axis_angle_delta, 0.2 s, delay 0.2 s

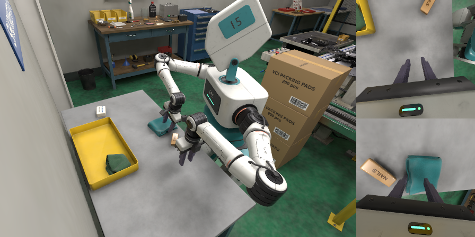R 339 -123 860, 13 -31 -94, 35 -87 34, 58. L 314 214 933, 5 -13 -99, -93 -36 0, 38. Base. Camera 511 767 1636, -20 -76 -62, -98 21 6

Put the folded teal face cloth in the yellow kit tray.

right position: 0.7 -1.0 3.3; rotation: 0.90 0.41 0.14 5.5; gripper: 5.4
left position: 0.0 0.0 0.0
base: 0.0 0.0 0.0
